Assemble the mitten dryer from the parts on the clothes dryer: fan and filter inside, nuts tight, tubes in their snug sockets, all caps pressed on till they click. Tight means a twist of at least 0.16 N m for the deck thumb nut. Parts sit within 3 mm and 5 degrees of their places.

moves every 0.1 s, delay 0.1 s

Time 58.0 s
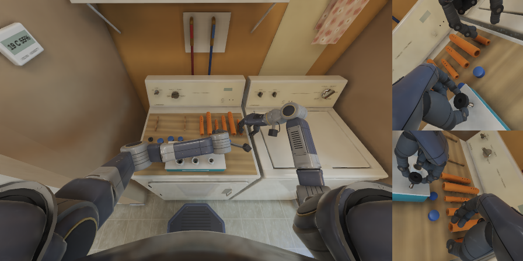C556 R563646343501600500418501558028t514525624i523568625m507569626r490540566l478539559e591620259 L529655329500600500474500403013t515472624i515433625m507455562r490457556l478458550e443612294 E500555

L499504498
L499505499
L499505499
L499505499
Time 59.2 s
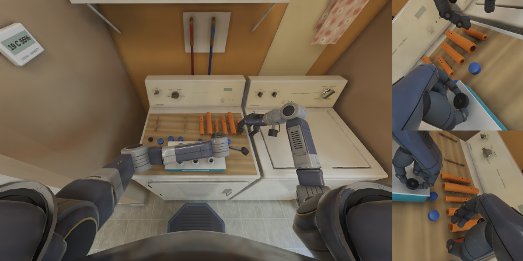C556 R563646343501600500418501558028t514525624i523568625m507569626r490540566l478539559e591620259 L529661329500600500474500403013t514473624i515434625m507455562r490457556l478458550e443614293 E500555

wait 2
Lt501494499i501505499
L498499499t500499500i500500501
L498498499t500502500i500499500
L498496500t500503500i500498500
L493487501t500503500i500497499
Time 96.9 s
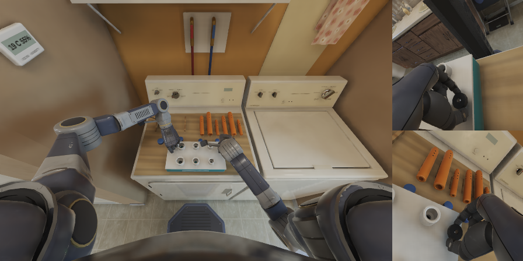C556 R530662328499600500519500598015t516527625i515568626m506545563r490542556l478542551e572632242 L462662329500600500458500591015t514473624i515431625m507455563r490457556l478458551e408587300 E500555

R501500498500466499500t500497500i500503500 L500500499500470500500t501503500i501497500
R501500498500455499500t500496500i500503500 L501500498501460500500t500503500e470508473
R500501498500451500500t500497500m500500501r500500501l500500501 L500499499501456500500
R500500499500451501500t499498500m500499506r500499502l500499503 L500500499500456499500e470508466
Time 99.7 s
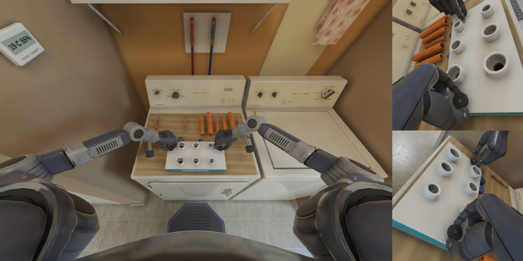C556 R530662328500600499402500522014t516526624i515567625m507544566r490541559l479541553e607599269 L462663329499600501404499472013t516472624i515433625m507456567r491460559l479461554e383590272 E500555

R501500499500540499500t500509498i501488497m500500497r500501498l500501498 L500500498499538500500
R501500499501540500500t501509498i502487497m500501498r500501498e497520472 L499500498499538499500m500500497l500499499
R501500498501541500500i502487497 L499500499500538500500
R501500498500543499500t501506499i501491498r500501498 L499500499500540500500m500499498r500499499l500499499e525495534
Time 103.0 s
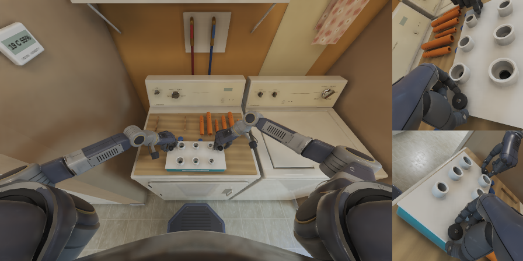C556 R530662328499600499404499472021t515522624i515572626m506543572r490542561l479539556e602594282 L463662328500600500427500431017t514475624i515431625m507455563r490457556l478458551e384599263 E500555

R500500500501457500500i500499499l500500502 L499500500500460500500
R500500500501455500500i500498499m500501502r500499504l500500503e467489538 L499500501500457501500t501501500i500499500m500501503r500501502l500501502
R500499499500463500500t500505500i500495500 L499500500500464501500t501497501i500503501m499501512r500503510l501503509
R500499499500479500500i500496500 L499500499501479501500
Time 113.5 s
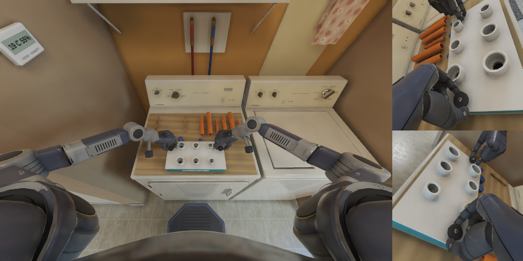C556 R530662328500600500403500523014t516527624i515568625m507544566r490541560l479540554e609595270 L462662329499600501404499471012t516471624i515432625m507456567r490459559l479460554e383587274 E500555

R501500499500539500500t500506499i501492498e499523470 L500502498499537500500i502512497m500500497r500499498l500499498
R500500499500540500500i502491498m500501499r500501498l500501499 L500501498500538501500
R500500499500541499500t501503500i501494499 L500502498500539501500
R501500499500544499500r500500499e463550466 L499502498499542501500m500499499r500499499l500499499
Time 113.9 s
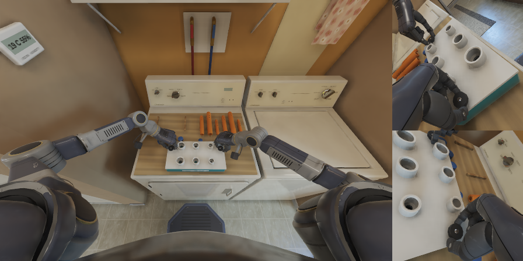C556 R530662328499600499432500574014t515527624i516568625m507544566r490542558l478541553e605608256 L462662329500600501404500527012t515471624i515432625m507456563r490458557l478459552e391589285 E500555

R501500500501549499500t501504499i500493498 L499502497500545501500
R501500500501550499500t501505499i501491498r500501500 L499502498500546501500e536492535
R501499500500548499500t501507498i501490498m500500499r500501499l500500499 L498502498500545501500
R502500499500535499500t501508498i501490498m500500498r500501498 L499501498500533501500
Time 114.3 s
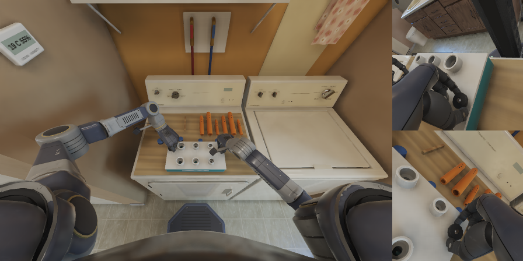C556 R530662328499600500498500600014t516527624i516567625m507545565r490542558l478541553e581629245 L462663329501600500441500581013t514472624i515433625m507455563r490458556l478459551e405587299 E500555

R502500498500516498500t500508498i500492498l500500499 L499501498500515501500e513495510
Rt499506499i500493499
Rt499508498i501492498
R500499498500500500500t499509498i501490497 L500499498500500500500
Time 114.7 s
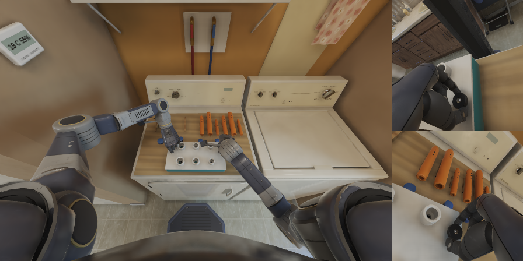C556 R530662328500600500521500598014t517527624i515567625m507545563r490543556l478542552e575631244 L463663328501600500459500591013t514472624i515433625m507455563r490458556l478459551e408585301 E500555

Ri501489497
Rl500500499
Rm500500499
hold
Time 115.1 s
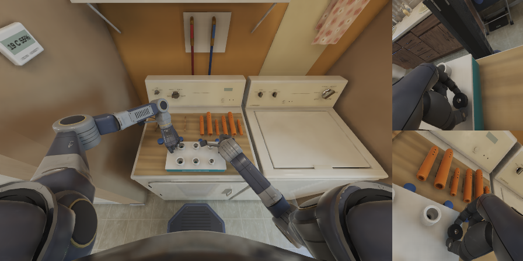C556 R530662328499600500522500598013t516527624i515567625m507545563r490543556l478542551e575631244 L463662328501600500459500591013t514472624i515433625m507455563r490458556l478459551e408585301 E500555

R500499498500500500500 Lt502490498r500499500
hold
hold
hold
R502500498500497500500t500506499i501493499 L499500498500498500500t501493499i501507499
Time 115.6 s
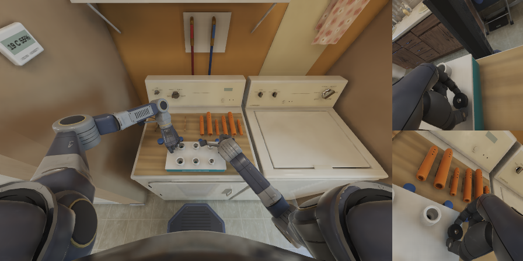C556 R530662328499600500523500597013t516528624i515567625m507545562r490543556l478542551e574632244 L463662328501600500459500591013t514472624i515433625m507455563r490457556l478459551e408585301 E500555

R502500498500492499500t500501500i500498500 L498501498500494501500t500498500i500502500
R502500499501478499500t500499500i500501500 L498502498500482501500t500501500i500499500
R501500499500464500500t499498500i500502500 L499502498500468500500t501503500i500498500e477508481
R501500499500455500500t499498500i500503500 L499502499500459500500i500497500
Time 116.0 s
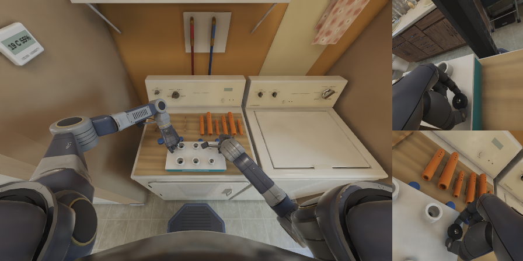C556 R530662328500600500500500600016t517526624i515568625m507545562r490543556l478542551e586626246 L462663328500600500443500582015t511473624i515432625m507455563r490457556l478459551e402587296 E500555

R499500499500451501500 L500502500500456500500i500498500e469509468
R499500498500453501500 L500502501501457500500
R500500499500456501500 L500502501501459500500i499498500e475505468
R501500500499458501500e525451538 L500502500501461500500
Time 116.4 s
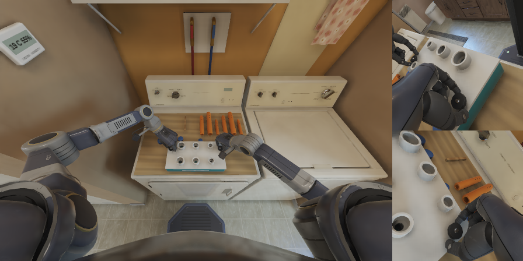C556 R530662328501600500436500577018t516525624i514571625m507545562r490543556l478542551e607605259 L462663329499600500405500532017t513475624i515431625m507455563r490457556l478459551e390590283 E500555

R501500501500459501500 L500501501501462500500
R500500501500460501500 L500501501501463500500e484496478
R499500500500462501500i501499500 L499502500501464500500i499498501
R499500500500463501500i501499499 L499502500501465500500e491500483
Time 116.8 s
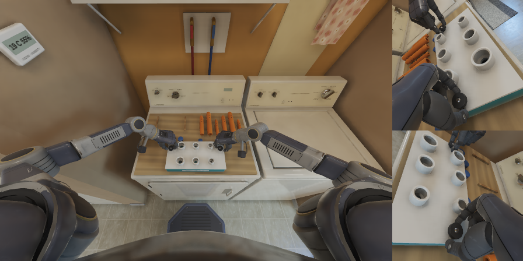C556 R531662328500600500404501527019t516524624i514571625m507545562r490543556l478542551e608595272 L462663328499600500403499477017t513475624i515430624m507455563r490457556l478459551e383588273 E500555

R499500500500463501500 L499502501500466500500e496512481
R500499501501463500500 L500502500500466500500
R500499501501464500500 L499502500500466501500
R499499500500462500500t500499500m500499502r500499502l500499501 L499502500500463501500
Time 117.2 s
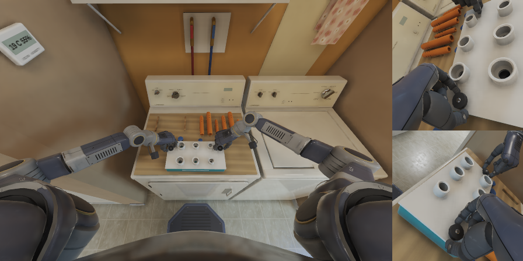C556 R531663328500600500404500472018t516524624i515570625m507545562r490543556l478542551e601594283 L462663328500600500426500432018t513476624i514430625m507455563r490457556l478459551e383597264 E500555

R499499499499458500500t499500500i500502501m500499507r500498505l501499503e471489537 L499502500500459501500t502500500m500501503r500501502l500501502
R499499500500465500500t499504500i500498501m499499511r500498510l501498509 L498502501501466501500t502495500i501503500m499501512r500503510l501502509
R499499500500480500500m499500509 L498501500501480501500i500504500
Rt499500500i500495500 Li500504500
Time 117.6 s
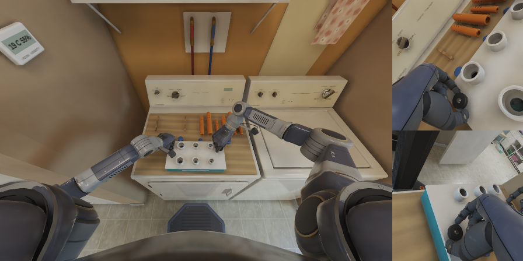C556 R530662329499600500432500427016t516525624i515570625m506543571r490540564l478539557e592591295 L462662329500600500468500405016t514475624i515431625m506457570r490460562l479461557e393614253 E500555

R500500499500503500500t499499500i499495500 L500502499500502500500t500499500i500501500
R500500499500517500500t500504499i500497499r500500499 L500502499500516500500t501495499i501504499m500500499r500500499l500500499
R500500499500534499500t501510498i501494498m500500498r500500497l501500498e523506475 L500503498500531501500t501490498i502509498m500500497r500500497l500500497
R500500500500540500500i501494498m500500497 L501503498500538500500t500489497i502511497l501500497e472450532
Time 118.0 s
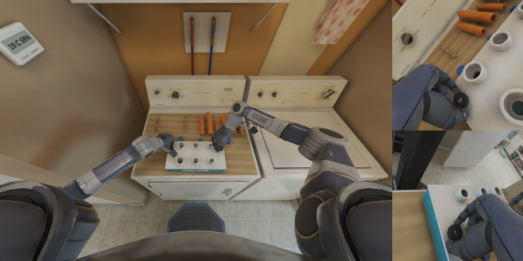C556 R530662328500600499421500438015t515526624i515567625m506543574r490540566l478539560e597592289 L462662329500600500456500410014t516473624i515432625m506456574r490460565l479461559e387606258 E500555

R500500499500538500500t501509498i501493498m500500497r500500497l501500497 L501503498499536500500m500500497r500500497
R501499499501536500500t501505499i500496499m500500497r500500497e520506470 L501502498499534500500t499491498i502511498m500500497r500500497l501499498e489454536
R501499499501535500500t501504499i500497499m500500497r500500497l500500498 L500502498499533500500t499491498m500500497l500500498
R500499499500535500500m500500497r500500497l500500498 L500502498500532500500m500500497r500500497l500500498
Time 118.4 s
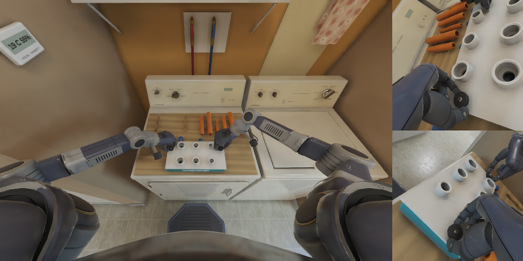C556 R530662328500600500400500491013t515527624i516567625m506544570r490540562l479539556e606595276 L462662329499600500416499445012t516471624i515432625m506456569r490460561l479460556e381586271 E500555

R500500499500535500500m500500497r500501498l500501498e513499479 L500502498500532500500m500500497l500500498
R500500498500536500500e509506476 L500502497499535500500m500500497r500499497l500499498
R501500498500538500500e502518471 L500502497499537500500
R500500499500539500500e494528469 L500502497499538500500m500500497l500499498
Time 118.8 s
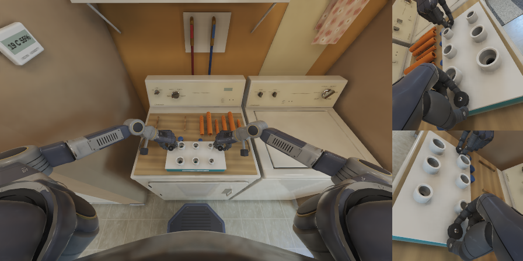C556 R530662328500600499410500544013t515528624i516568625m506544567r490541559l479540554e610599264 L462662329500600501400500492012t515471624i515431625m506456566r491459558l479460553e386588278 E500555

R500500499500540500500t502503499i500494499 L500502497499539500500i502512497m500499498r499499499
R500500499500542499500 L500503497500540501500
R501500500501545499500t502505499r499501499l500500499 L499503497500542501500e530496534
R501500500501548499500t502506499i501492499m500501499l500501499 L499502497500545501500m500500499r500499499l500499499
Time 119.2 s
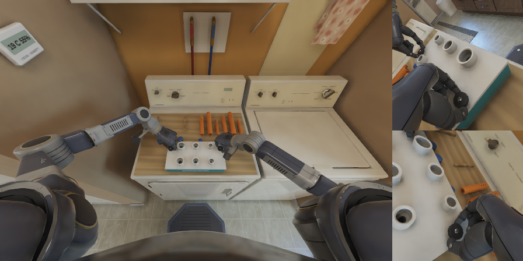C556 R530662328499600500453500588013t515527624i515568625m506544566r490541559l479540554e598617250 L462662329501600501413500548013t514471624i515432625m506455563r490458557l478459552e396588290 E500555

R501500500500548499500t501507499m500501498r500501498l500501498 L499502497500545501500
R501500500500544499500t501509499i501491498m500501498r500501498 L498502498499541501500e534492528
R501500499500527498500t501511498i501490498m500501498r500501498l500501498 L498502498499526501500
R501500498
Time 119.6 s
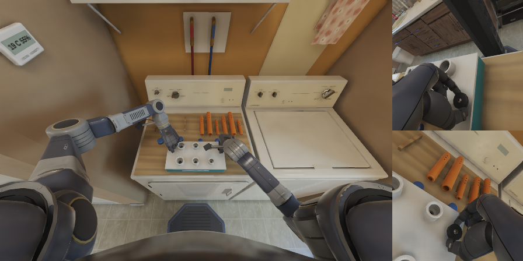C556 R530662328499600501517500599014t516527624i516566625m506545564r490542557l478541552e576631244 L462662329501600500456500590013t514472624i515432625m506455562r490458556l478458551e408585301 E500555

R501500498500501499500t500507498i500495498
Rt500508498i500493498
Rt500509498i500492498 L500499499500500500500
Ri501491498m500500499
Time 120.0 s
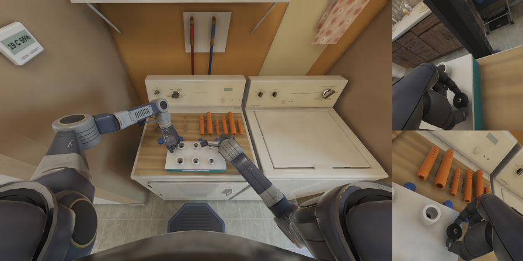C556 R530662328499600501521500598014t516527624i515567625m506545563r490543556l478542551e575631244 L463662329501600500459500591013t514472624i515432625m506455562r490458556l478458551e408585301 E500555

hold
hold
L500499499
hold
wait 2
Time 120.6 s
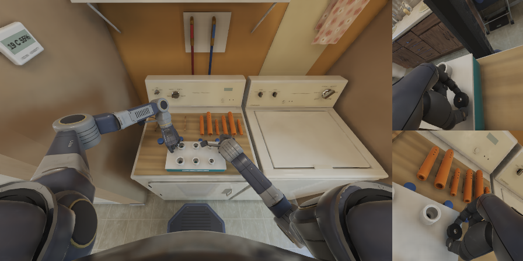C556 R530662328500600500520500598014t516527624i515567625m506545562r490543556l478542551e576631244 L463662329501600500459500591013t514472624i515432625m506455562r490458556l478458551e409585301 E500555

Ri501492498 Lt502491498r500499500
R501500499500498500500t500504499i501496499 L498501498500499500500t501496499i501505499
R501500499500493500500t500499500i500501500 L497502497500495500500t500501500i500499500r500501500
R500500499500479499500t500498500i500502500 L497502497500483501500t500502500i500498500r500501500
R500500499500464499500t500497500i500503500 L498503498500470501500t501503500i500497500e477507481
R500500498500454500500t499498500 L499502498500461500500
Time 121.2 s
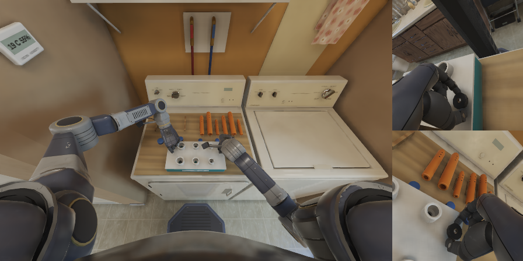C556 R530662328500600500499500600017t517525624i516569625m506545562r490543556l478542551e587626246 L462662329500600500443500582015t512474624i515431625m506455562r490458556l478458551e402586297 E500555

R500501498499450501500 L500502499500458500500e470508470
R500501499499453501500 L501502500500460499500i500497500
R500501499500457501500 L501502501501464500500i499497501e477505472
R500501499500459501500e522454536 L501502501501465500500i499497501
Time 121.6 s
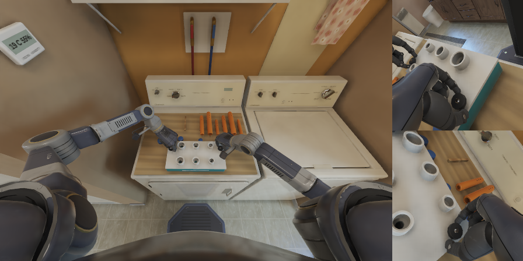C556 R530662329501600500435501576019t516524624i515571625m506545562r490543556l478542551e608604260 L462662329500600500407500537018t514475624i516430624m506455562r490458556l478458551e391589285 E500555

R501501500500460501500 L500502500501465500500
R501500501500460501500 L499502499500465500500i499496501e484497478
R500500500499459500500 L499503500500465500500
R499500500500459501500 L499503501501465501500
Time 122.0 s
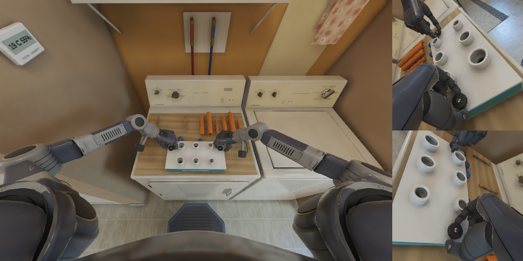C556 R531662329500600500403500525019t516524624i515571625m506545562r490543556l478542551e608594273 L462662329500600499401500486018t514475624i516429625m506455562r490458556l478458551e383588275 E500555

R499500500500459501500 L500503500501465501500e493505483
R499500500500459500500 L500503500500465500500e500529472
R499500500500460500500 L499503500500465500500i498495500e507540468
R500500500500458500500 L499503501500464501500
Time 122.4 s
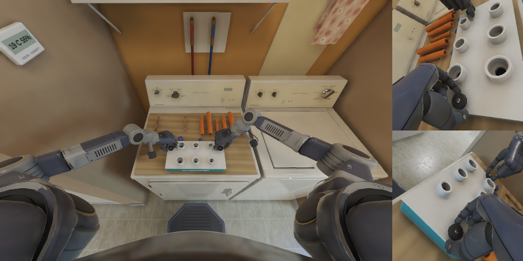C556 R530662329500600500407500464019t516524624i516571625m506545562r490543556l478542551e599593286 L462662328500600499421500438018t514475624i516430625m506455562r490458556l478458551e382596264 E500555

R500500500500455499500 L499503501500461501500
R499500500500462499500t499505500i499496500m500498512r500497510l501497509e470490530 L499502500501466501500t502496501i500502501m500501512r500502510l501503509
R500500500500477500500 L499502500501479501500
Ri500496500 Lt502496500i501505500
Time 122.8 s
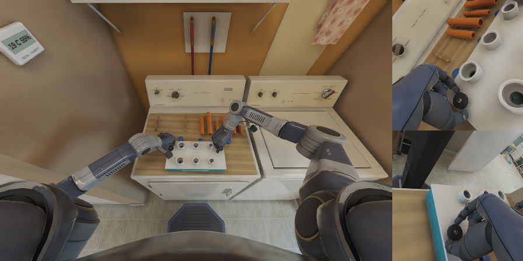C556 R530662329500600500443500418015t516526624i515569625m506543569r490540562l479540556e589590298 L462662329500600500460500408017t513475625i515428626m506457569r490460562l479460556e392613253 E500555

R500500499500503500500t499501500i500499500 L501503499500501501500i500507500
R500500499500517500500t499506499i501495499m500501500r500501499l500500499 L501503499500513500500t502494499i500505499
R500501499500533500500t500510498i501491498m500500497r500500497l500500497e524507477 L501504498499529500500t502491498i501508498m500500498r500499498l500500498
R500501499500542500500t501512497i501489497l501500497 L501504497499537500500t501487497i502511497m500500497r500500497
